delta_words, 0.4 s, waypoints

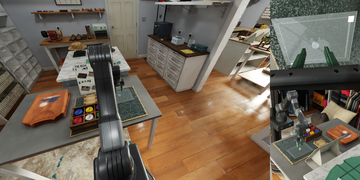R -154 639 739, 0 100 1, -95 0 -32, 47. Base. Camera 728, 0 65 76, 100 0 0

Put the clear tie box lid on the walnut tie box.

R down 5 tipaway 0 B500500500
